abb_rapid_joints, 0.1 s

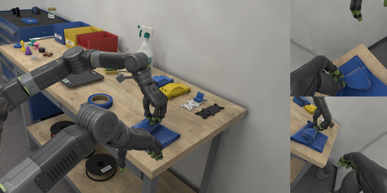R joints 128 34 -86 83 -84 65 -166, 636 -86 105, 11 9 -99, 78 61 14, 80, tips 15 -1 124, 21 94 126, 4 94 125, -13 95 121, -28 96 107. L joints -47 146 78 67 113 -64 -7, 679 168 73, 2 0 -100, -77 63 -2, 3, tips 15 -34 125, 22 -52 126, 4 -53 126, -13 -47 122, -27 -49 109. Torso joints 116. Camera 632 -619 595, 1 88 -47, 100 3 8
T_ROB_R: MoveAbsJ [128.4,34.3,-86.0,82.7,-83.7,64.7,-165.5], vmax, fine, tool0;
T_ROB_R: g_MoveTo 79.9;
T_ROB_R: Set_thumb [14.9,-1.0,124.1];
T_ROB_R: Set_index [21.2,93.9,125.5];
T_ROB_R: Set_middle [4.2,93.9,125.1];
T_ROB_R: Set_ring [-12.7,94.9,121.5];
T_ROB_R: Set_little [-28.1,95.8,106.7];
T_ROB_L: MoveAbsJ [-47.1,146.1,78.2,66.9,113.1,-64.0,-7.3], vmax, fine, tool0;
T_ROB_L: g_MoveTo 3.2;
T_ROB_L: Set_thumb [15.0,-34.1,125.1];
T_ROB_L: Set_index [21.6,-52.0,126.1];
T_ROB_L: Set_middle [4.5,-52.6,125.5];
T_ROB_L: Set_ring [-12.8,-47.4,121.5];
T_ROB_L: Set_little [-27.1,-48.9,109.5];
Set_torso [116.2];

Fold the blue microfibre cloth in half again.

T_ROB_R: g_MoveTo 79.3;
T_ROB_R: Set_thumb [14.9,-0.9,124.1];
T_ROB_R: Set_index [21.1,93.8,125.5];
T_ROB_R: Set_middle [4.2,94.1,125.1];
T_ROB_R: Set_ring [-12.6,94.4,121.4];
T_ROB_R: Set_little [-27.9,96.1,107.0];
T_ROB_L: MoveAbsJ [-46.7,145.9,78.2,67.0,113.3,-64.5,-7.3], vmax, fine, tool0;
T_ROB_L: g_MoveTo 0.0;
T_ROB_L: Set_thumb [19.8,-73.1,106.0];
T_ROB_L: Set_index [18.8,-30.6,116.0];
T_ROB_L: Set_middle [4.9,-41.9,120.1];
T_ROB_L: Set_ring [-12.6,-47.8,121.2];
T_ROB_L: Set_little [-27.0,-48.8,109.5];
